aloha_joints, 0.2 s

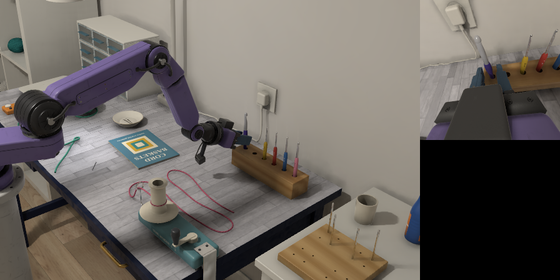R joints 21 -25 74 83 3 -43 -1, 735 -21 96, 91 2 -42, 2 -100 0, 30. Camera -197 -964 813, 57 67 -48, 77 -64 2
[0.375, -0.431, 1.293, 1.454, 0.045, -0.745, -0.020, 0.32]

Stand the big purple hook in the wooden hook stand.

[0.384, -0.442, 1.275, 1.506, 0.045, -0.779, -0.019, 0.32]
